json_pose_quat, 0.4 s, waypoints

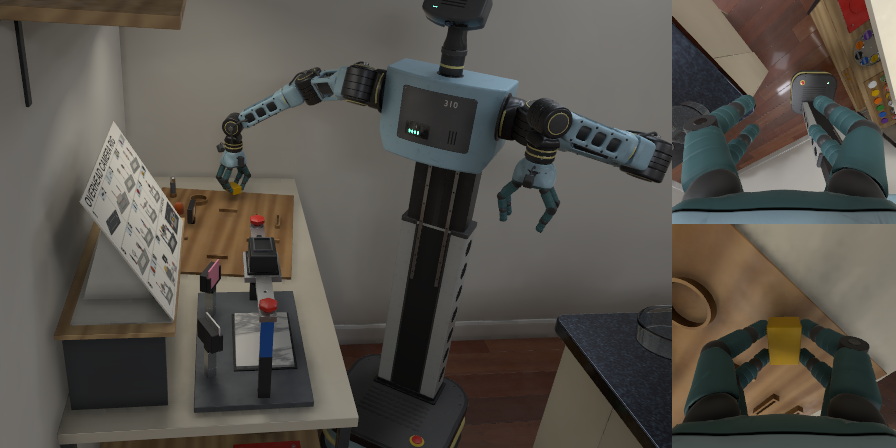R -11 -706 54, 0 0 -100, -94 33 0, 27, tips 18 -21 130, 19 22 131, -19 22 130, -19 -21 130. L 360 299 400, 0 0 -100, 0 -100 0, 60, tips 19 38 131, 19 -38 131, -19 -37 131, -19 38 131. Base. Camera 1647 449 978, -81 -37 -46, -45 89 9
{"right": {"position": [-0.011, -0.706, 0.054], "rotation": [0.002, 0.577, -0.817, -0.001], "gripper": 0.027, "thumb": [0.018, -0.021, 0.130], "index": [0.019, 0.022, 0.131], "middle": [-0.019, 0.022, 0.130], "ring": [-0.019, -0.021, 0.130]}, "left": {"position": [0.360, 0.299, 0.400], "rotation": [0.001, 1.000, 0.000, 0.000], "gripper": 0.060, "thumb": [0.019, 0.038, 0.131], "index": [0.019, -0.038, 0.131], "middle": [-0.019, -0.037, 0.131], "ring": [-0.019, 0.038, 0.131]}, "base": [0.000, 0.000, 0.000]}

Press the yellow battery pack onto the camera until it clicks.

{"right": {"position": [0.085, -0.645, 0.136], "rotation": [-0.005, 0.548, -0.836, -0.025], "gripper": 0.012, "thumb": [0.018, 0.008, 0.115], "index": [0.019, -0.023, 0.102], "middle": [-0.019, -0.020, 0.104], "ring": [-0.019, 0.019, 0.104]}, "left": {"position": [0.361, 0.299, 0.400], "thumb": [0.019, 0.039, 0.131], "index": [0.019, -0.037, 0.131], "middle": [-0.019, -0.038, 0.131]}}
